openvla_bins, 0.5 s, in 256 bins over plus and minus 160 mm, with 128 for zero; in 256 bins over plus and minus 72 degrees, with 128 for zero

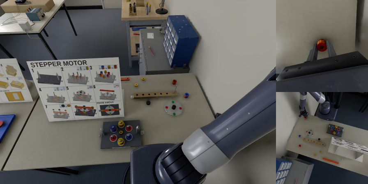R 405 271 714, -1 61 80, 100 -5 5, 30. Base. Head -3 53. Camera 758, 0 -60 -80

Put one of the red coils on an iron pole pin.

91 98 105 128 128 128 46 128 128 128 128 128
